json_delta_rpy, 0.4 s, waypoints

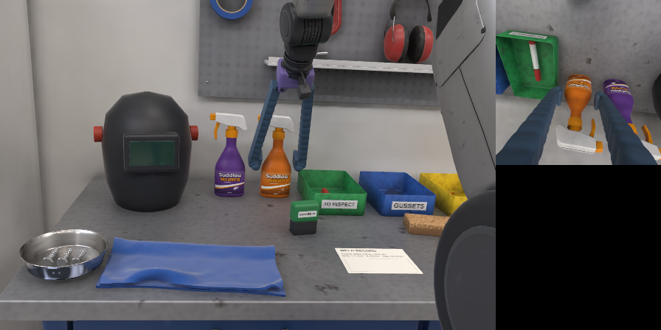R 733 -615 107, 38 -37 -85, 70 72 0, 89. Camera 30 349 435, 61 -74 -28, -76 -65 5

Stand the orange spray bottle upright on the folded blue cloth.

{"arm": {"position": {"x": 10.9, "y": -10.8, "z": -24.7}, "rotation": {"roll": -0.3, "pitch": -0.4, "yaw": 0.0}}}
